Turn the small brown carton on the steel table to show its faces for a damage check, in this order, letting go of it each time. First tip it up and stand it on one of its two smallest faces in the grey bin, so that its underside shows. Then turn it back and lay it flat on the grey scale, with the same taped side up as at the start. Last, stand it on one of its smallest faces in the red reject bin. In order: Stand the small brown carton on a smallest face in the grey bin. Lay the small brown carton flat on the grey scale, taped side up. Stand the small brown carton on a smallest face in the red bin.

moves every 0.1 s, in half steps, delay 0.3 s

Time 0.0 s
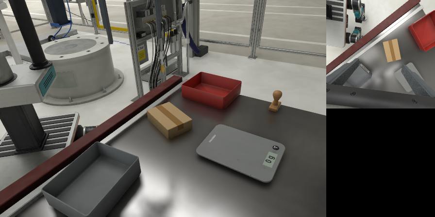C533 R476550419500600500599500514128e389475435

hold
R503514503498498499500
R508534509494496498500
R513566519485492495500
R518596529475488492500
R523620539466484488500
R526634547458480486500
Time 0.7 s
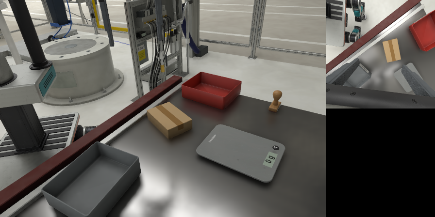C533 R477554420501600497599500516128e390475436

R529640550451476481500
R531640551448472480500
R533640547444470479500
R535640539444470479500
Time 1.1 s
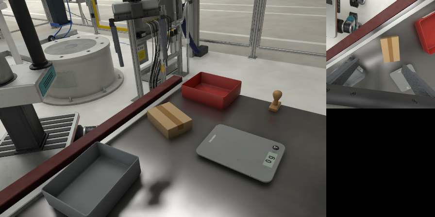C533 R481575427509597476597498526128e392475445

R535636527446472480500
R537626510451474481500e556592610
R532604494461480485500e551586574
R527580484474486489500e543570540
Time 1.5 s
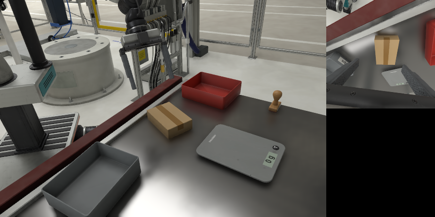C533 R486598433525584451591498542128e399484464

R518552483484492492500e528548522
Re515526511
hold
hold
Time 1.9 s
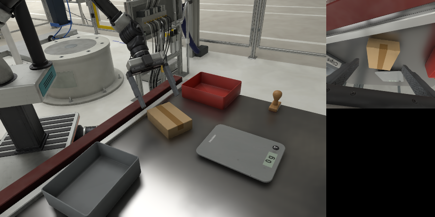C533 R490613432535572440586500550128e407496473

hold
R504514493
R509526486
R514542477
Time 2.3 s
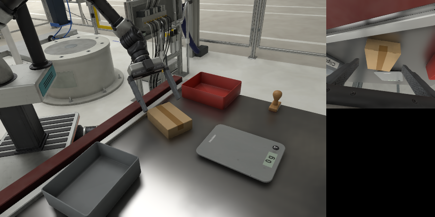C533 R491614431536571439586500551128e407497474

R515546474500498500500
R513546475
R512540477
R510532484
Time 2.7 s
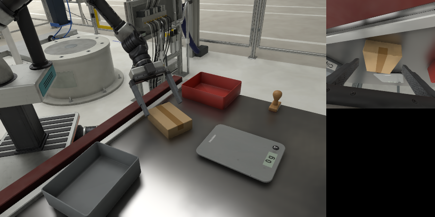C533 R492618429536571439586500551128e409500474

R508524488
R504514493
R503508497
hold
